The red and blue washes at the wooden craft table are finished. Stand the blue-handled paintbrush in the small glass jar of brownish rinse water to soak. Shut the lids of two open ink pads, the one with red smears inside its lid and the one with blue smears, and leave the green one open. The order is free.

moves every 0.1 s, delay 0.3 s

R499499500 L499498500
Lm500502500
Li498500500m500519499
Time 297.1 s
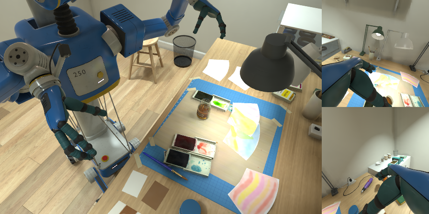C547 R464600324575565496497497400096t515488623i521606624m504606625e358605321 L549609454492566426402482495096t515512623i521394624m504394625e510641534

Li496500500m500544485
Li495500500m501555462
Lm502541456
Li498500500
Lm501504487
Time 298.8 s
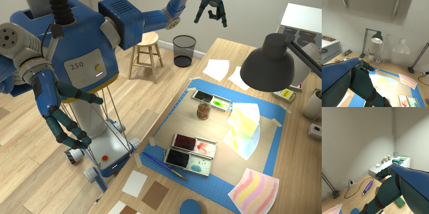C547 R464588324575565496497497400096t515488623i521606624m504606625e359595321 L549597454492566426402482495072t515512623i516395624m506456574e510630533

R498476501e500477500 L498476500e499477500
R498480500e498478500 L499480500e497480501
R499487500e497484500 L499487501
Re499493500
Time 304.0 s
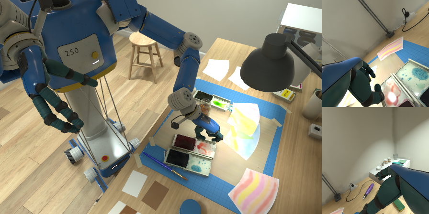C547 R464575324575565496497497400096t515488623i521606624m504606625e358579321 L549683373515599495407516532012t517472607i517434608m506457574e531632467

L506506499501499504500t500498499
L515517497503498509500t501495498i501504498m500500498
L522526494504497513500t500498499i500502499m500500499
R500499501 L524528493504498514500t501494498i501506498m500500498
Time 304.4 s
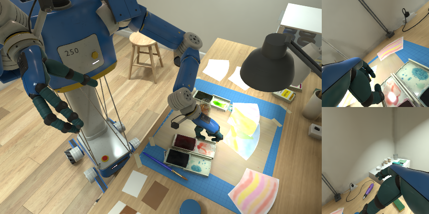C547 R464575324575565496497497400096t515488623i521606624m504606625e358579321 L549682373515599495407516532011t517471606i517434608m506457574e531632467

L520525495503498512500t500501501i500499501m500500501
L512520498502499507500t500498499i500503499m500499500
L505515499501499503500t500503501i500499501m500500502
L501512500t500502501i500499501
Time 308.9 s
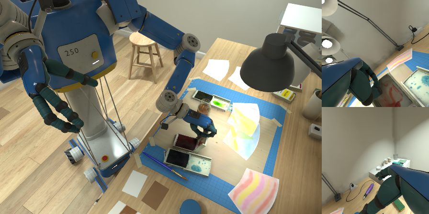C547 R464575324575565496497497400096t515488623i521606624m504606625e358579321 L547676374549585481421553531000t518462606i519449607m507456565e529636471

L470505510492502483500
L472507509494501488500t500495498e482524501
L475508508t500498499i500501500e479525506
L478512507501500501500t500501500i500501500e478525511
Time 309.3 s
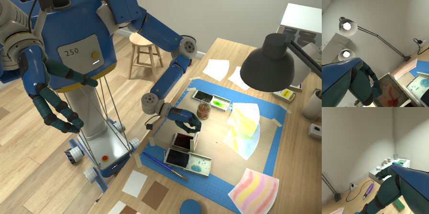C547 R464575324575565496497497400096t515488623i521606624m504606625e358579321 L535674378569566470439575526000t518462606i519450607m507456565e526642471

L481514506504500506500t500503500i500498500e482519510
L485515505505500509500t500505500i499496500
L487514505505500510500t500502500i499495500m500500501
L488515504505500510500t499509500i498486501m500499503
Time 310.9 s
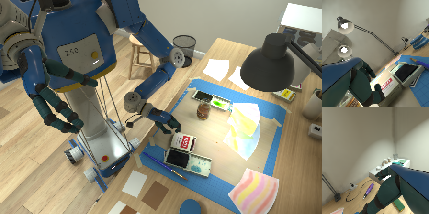C547 R464575324575565496497497400096t515488623i521606624m504606625e358579321 L515684383558578474429563531012t518472606i518435607m506456574e513656475

L534494465506496518500e507488470
L533495467506496516500
L533497468506497516500
L532499468506497515500
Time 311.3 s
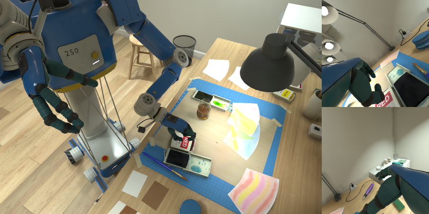C547 R464575323575566496497497400096t515488623i521606624m504606625e358579321 L528681370541590484416544532012t518472606i518435607m506456574e517652466

L528501472504497513500
L522502478503498509500
L515502487501499505500
L507500494
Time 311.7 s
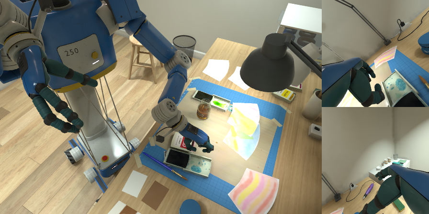C547 R464575324575565496497497400096t515488623i521606624m504606625e358579321 L539681358522597493407523530012t518472606i518435607m506456574e519647454

L503499498
L501498500500500500500
L500499501
hold
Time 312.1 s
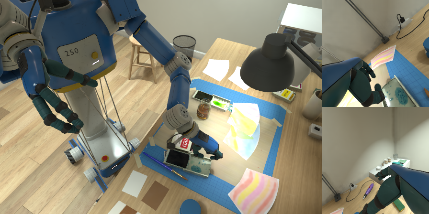C547 R464575323575565496497497400096t515488623i521606624m504606625e358579321 L544683353515599495406516529012t518472606i518435607m506456574e518645447

hold
L505511498502500506500t500498500i500501500
L511523496504501512500t500497499i500503499m500500498e499496490
L515530494504501515500t500499500i500501500m501500500e498495487
L514528495504501514500t500498499i500502499m500500499e498495486
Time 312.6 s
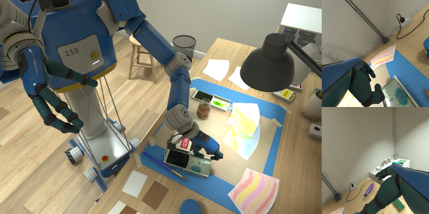C547 R463575323575565496497497400096t515488623i521606624m504606625e358579321 L544683353515599496406516529012t518472606i518435607m506456574e518645447

L509523497502500510500t500501500i500500501m500500501e496498489
L505517499501500505500t500498499i500502499m500500499
L501512500500500502500t500500501i500499501m500500501
L500510501t500499500i500502500
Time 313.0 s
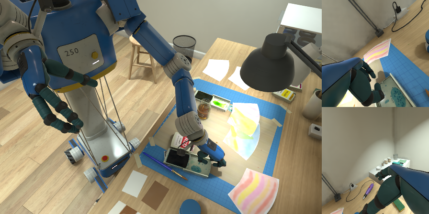C547 R464575323575565496497497400096t515488623i521606624m504606625e358579321 L548693351498600501405498530009t518470606i518436607m506456573e518643443

L499506501t500501501i500499501
L500502501t500498499i500502499
Lt500500501i500501500
hold
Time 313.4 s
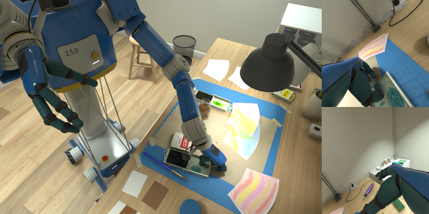C547 R463575324575565496497497400096t515488623i521606624m504606625e358579321 L549699351493600502405493530008t518469606i518436608m506456573e516644441

Li500500501
Lt500500499
Lt500497498i500503499m500500498
Lm500500497
Lt500497499m500500497
Lt500498500m500500497
Li500501500m500500497
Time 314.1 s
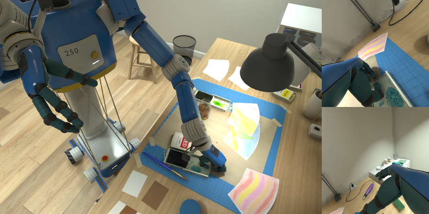C547 R463575324575565496497497400096t515488623i521606624m504606625e358579321 L549699351493600502405493530006t518468606i518438607m506456573e516644441

Lt500499500i500502500m500500497
Lt500499500m500500497
L500498501t500498500i500502500m500500497
hold
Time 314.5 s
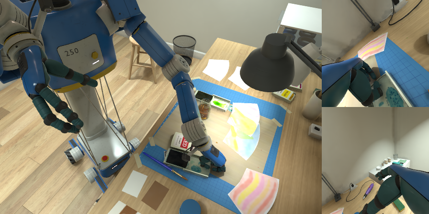C547 R463575324575565496497497400096t515488623i521606624m504606625e358579321 L549700351493600502405493530001t518464605i518441606m506456569e516644441

Lm500499499
Lt500498500i500501500
Lt500498501i500503501m500500509
Lt500498501
Lt500497501i500504501
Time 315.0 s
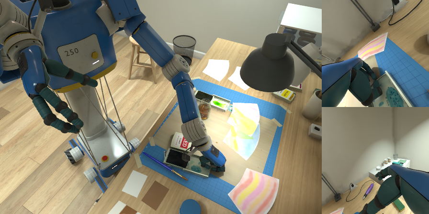C547 R463575324575565496497497400096t515488623i521606624m504606625e358579321 L549700351493600502405493530000t518463605i519443606m506456565e516644441

Lt500502500i501504500
Lt500500499i500501499
Lt500498498i500502498m500500497
Li500501499
Lt500497499i500502499m500500497
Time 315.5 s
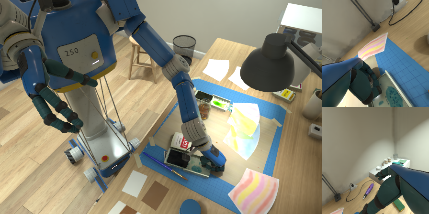C547 R463575324575565496497497400096t515488623i521606624m504606625e358579321 L550699351493600502405493530000t518461606i519447608m506456574e516644441

Lm500500497
L499498501m500500497
L499494501499501497500m500500497
L499488501498501494500m500500497
L498482502497501490500m500500497
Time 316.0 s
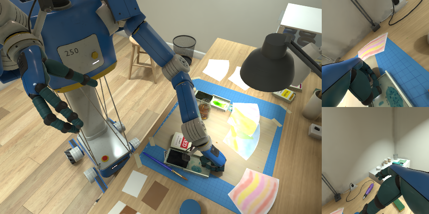C547 R463575324575565496497497400096t515488623i521606624m504606625e358579321 L550699351493600502405493530000t518460605i519447607m507456570e516644441

L497478502496501488500
L494475503494502485500
L491472504493503482500
L486471506493503480500
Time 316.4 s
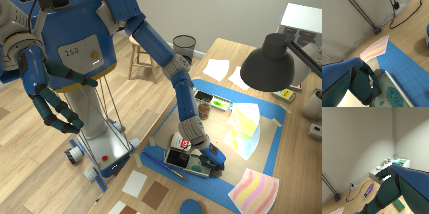C547 R464575323575565496497497400096t515488623i521606624m504606625e358579321 L549696351500600500405500531000t518460605i519447607m507456566e517644443

L482471507493503480500
L478473508492502480500e502503512
L475475509492503480500
L471480511492503480500
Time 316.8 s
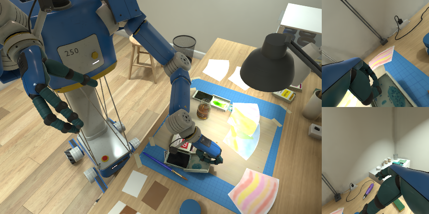C547 R464575324575565496497497400096t515488623i521606624m504606625e358579321 L547686351522597492409524534000t518461606i519447607m507456565e518646449

L470484512492503480500
L468489512491503481500
L467493512491503481500
L467498512491502481500e491510502
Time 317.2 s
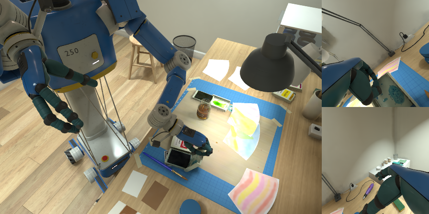C547 R463575324575565496497497400096t515488623i521606624m504606625e358579321 L539677354546587481420550533000t518461606i519447607m507456565e518648453

L468502512491502481500
L471506510493501485500
L473509510495501490500i500501500m500499499
L477511509499500498500t500499500m500500499
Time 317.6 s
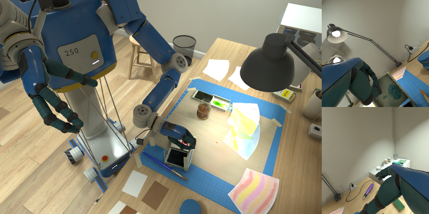C547 R463575324575565496497497400096t515488623i521606624m504606625e358579321 L527673358565569470437572529000t518461606i519447607m507456565e515652456

L479513508502500504500t500501500i500499500m500501500
L483515506505500509500t500504500i500497500m500501501
L485515506505500510500t500501499i500499500e493506501
L487515505505500510500t500502500i499498500e494504501
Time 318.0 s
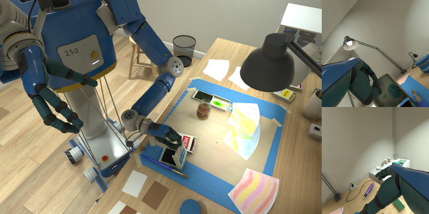C547 R463575324576565496497497400096t515488623i521606624m504606625e358579321 L517676361574557464449582524000t518461606i519447607m507456565e510656456

L488513505505500510500t500508500i499490500m500500502e494504501
L487507505505500511500i499489501m500500505e495504501
L486500506505500511500i499492501
L489496504504500507500m500500506
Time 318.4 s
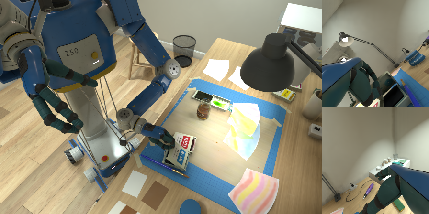C547 R463575323575565496497497400096t515488623i521606624m504606625e358579321 L511682363567567468439574529000t518463606i519446606m507457565e507659457

L495497503502500503500
L499498501i500499500
hold
Lm499500501
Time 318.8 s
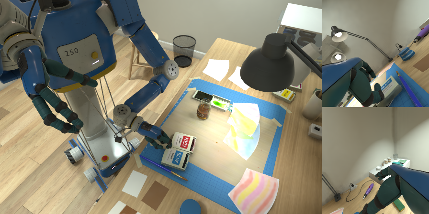C547 R463575323575565496497497400096t515488623i521606624m504606625e358579321 L506684365558577472430564533010t517471606i518435607m507457571e506660457

hold
L500498501500501500500
L499498501503507500500
L497498501507514500500
L496498500509518500500
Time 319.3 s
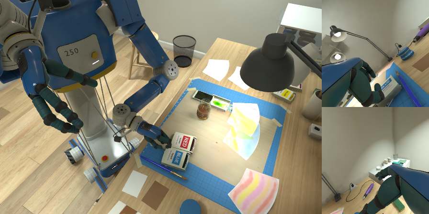C547 R463575323575565496497497400096t515488623i521606624m504606625e358579321 L505684365557577473430563533011t518471606i518434607m506457574e506660457

L496497500509520501500
L496497500509520501500e524481511
L496498500510520501500e524479510
L496498499510520500500e523478508
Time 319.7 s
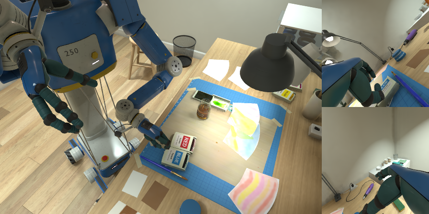C547 R463575324576565496497497400096t515488623i521606624m504606625e358579321 L504684364552580470437560550011t518471606i518434607m506457574e510657460

L496498499510520501500e521477509
L497497500509519501500e521475507
L496497500509519501500
L497497500509519500500
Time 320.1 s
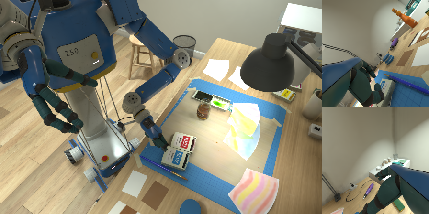C547 R463575323575565496497497400096t515488623i521606624m504606625e358579321 L502684363544584468453551572011t518471606i518434607m506457574e519650464

L496498499510520501500
L497498499510520501500
L497498499509520501500
L498498499509520501500
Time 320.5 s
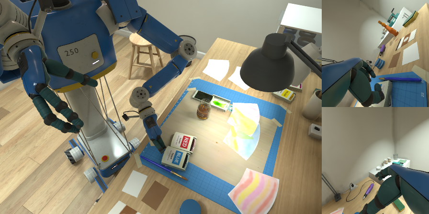C547 R464575324575565496497497400096t515488623i521606624m504606625e358579321 L501683363535588469473541587011t518471606i518434607m506457574e526641467

L498499499509519501500e515466494
L498499499510519501500
L498499499510520500500
L498500499510520500500
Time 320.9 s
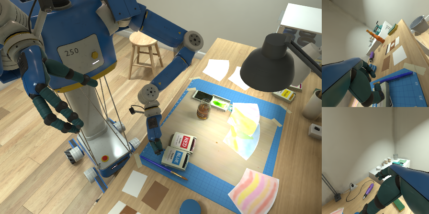C547 R464575324575565496497497400096t515488623i521606624m504606625e358579321 L499684362526592472497529596011t518471606i518434607m506457574e532630467

L498500499510520501500
L497500499510519501500
L497499499509519501500
L496500499509518501500
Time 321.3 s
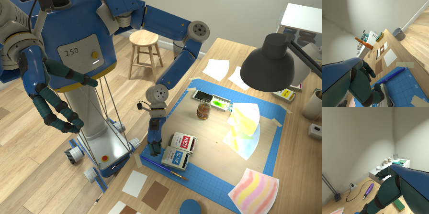C547 R464575324575565496497497400096t515488623i521606624m504606625e358579321 L498684362520596479522517596011t518471606i518434607m506457574e537617463

L495500499509518501500
L493501498508515500500
L492501497506511500500
L493501498
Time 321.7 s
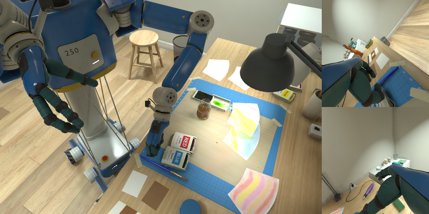C547 R464575324575565496497497400096t515488623i521606624m504606625e358579321 L497685362514598486544506589011t518471606i518434607m506457574e539603455

L496500499502503500500
hold
hold
hold
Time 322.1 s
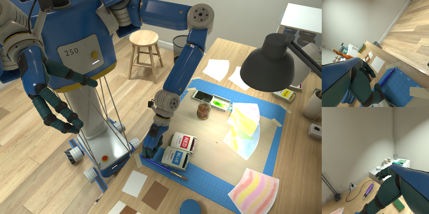C547 R463575323575565496497497400096t515488623i521606624m504606625e358579321 L494685360513599491556500583011t518471606i518434607m506457574e537593445

hold
L497509496499497500500i500501500
L495519491499494500500i499500500
L494526490500492501500t500498499i500502499m500500499
L496523490500493500500t500500501i500501500m500499500
